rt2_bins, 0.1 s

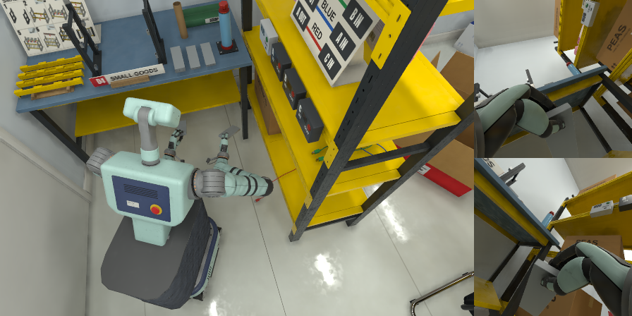R 599 -147 562, 87 21 -44, 47 -15 87, 8, tips 13 29 104, 19 50 105, 4 50 105. L 554 88 587, 93 -19 -32, -35 -14 -93, 8, tips 13 -28 104, 17 -50 105, 3 -49 105. Base. Camera -227 -479 1829, 48 16 -86, 23 -97 -5

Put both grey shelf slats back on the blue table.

0 130 128 135 128 119 135 255 128 128 128 128 128 128 128 128 128 129 123 138 132 120 127 255 128 128 128 128 128 128 128 128 128 128 128 128
